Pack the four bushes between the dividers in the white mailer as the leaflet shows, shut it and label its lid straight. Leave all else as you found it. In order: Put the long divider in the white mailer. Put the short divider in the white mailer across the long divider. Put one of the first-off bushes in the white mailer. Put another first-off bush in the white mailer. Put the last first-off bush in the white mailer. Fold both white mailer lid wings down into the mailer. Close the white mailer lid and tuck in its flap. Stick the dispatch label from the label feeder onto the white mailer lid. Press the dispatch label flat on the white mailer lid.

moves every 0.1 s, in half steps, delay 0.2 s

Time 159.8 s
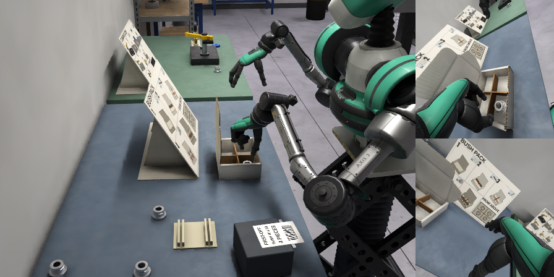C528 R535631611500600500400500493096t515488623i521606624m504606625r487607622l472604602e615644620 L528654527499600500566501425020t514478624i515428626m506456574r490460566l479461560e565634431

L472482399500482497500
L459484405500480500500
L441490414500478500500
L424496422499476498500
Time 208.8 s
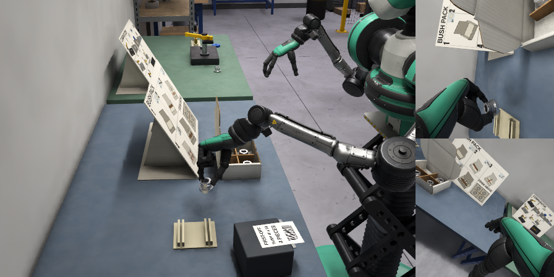C528 R569631639500600500400500492096t515488623i521606624m504606625r487607622l472604602e650644649 L497650481470585456582500443012t516473624i515436625m506455563r490457556l478458551e602617443

hold
hold
L512498506500502500500
L527498514500504500500
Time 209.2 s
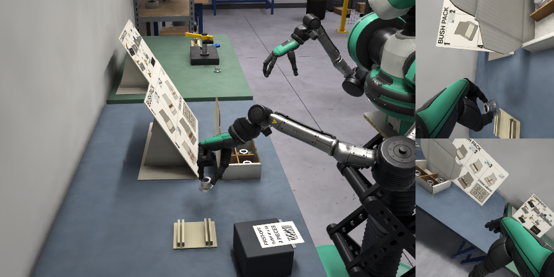C528 R569631639500600500400500491096t515488623i521606624m504606625r487607622l472604602e649644649 L497650481470585456582500443012t516473624i515436625m506455563r490457556l478458551e602617443

L543498522500508500500
L554500526500510500500
L570498536500512500500
L580498546500516500500
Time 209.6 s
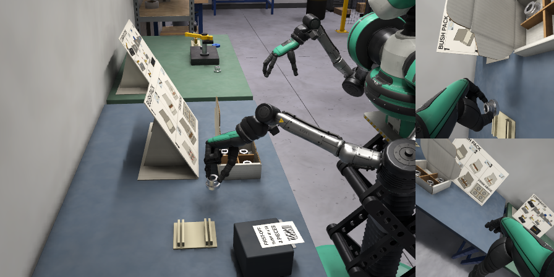C528 R569631639500600500400500491096t515488623i521606624m504606625r487607622l472604602e649644649 L503650484468585458580500440012t516473624i515436625m506455563r490457556l478458551e605617441

L581498553500518500500
L573502559502520499500
L555504568500520497500
L536506579500520497500
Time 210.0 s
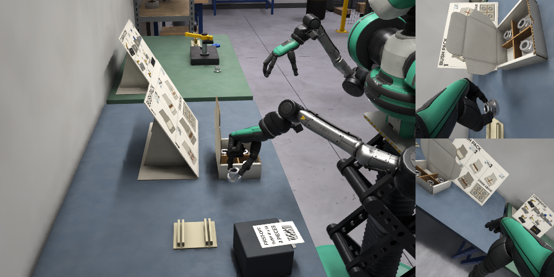C528 R569631639500600500400500491096t515488623i521606624m504606625r487607622l472604602e649644649 L521650495462584462571501430012t516473624i515436625m506455563r490457556l478458551e613618435

L515504586500520500500
L502500586500518500500e462510536
L494498582500518500500
L488500577502516499500
